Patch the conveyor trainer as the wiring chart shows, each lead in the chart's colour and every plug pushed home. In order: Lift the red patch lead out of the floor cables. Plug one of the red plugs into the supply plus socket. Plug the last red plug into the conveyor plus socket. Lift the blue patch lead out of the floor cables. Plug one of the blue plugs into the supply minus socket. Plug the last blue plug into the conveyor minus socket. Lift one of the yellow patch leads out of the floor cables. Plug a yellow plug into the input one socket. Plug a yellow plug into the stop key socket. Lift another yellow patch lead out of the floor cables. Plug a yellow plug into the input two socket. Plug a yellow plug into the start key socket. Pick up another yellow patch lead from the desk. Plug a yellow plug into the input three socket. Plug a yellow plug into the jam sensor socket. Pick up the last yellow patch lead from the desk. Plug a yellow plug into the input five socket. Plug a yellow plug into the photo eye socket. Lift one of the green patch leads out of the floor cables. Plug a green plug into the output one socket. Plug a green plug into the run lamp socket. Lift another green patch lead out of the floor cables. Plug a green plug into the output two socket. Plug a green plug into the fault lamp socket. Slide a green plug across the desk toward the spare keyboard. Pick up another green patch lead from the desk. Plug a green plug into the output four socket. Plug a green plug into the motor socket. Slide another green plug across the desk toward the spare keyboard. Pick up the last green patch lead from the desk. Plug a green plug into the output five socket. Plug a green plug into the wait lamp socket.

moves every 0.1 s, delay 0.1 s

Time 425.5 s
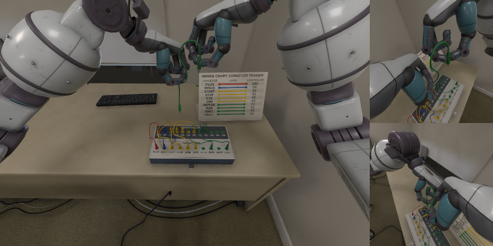C545 R507538346471594481435496576000t524544633i527569636m509555579e609576311 L495558353528594479441500419000t524452634i528435635m509444579e373568306 E500545

R497487500e502485504 L504505499
R499494500e503492501 L502502499
Re502498500
R500500500500500501500
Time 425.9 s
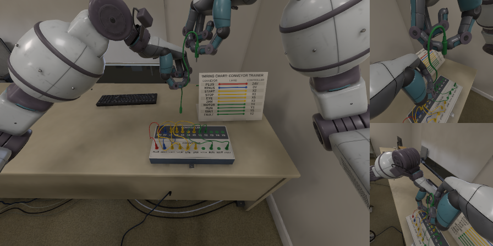C545 R505532346471594481435496576000t524544633i527569636m509555579e609570314 L497560352530593478441500419000t524452634i528435635m509444579e373570305 E500545

hold
hold
hold
hold
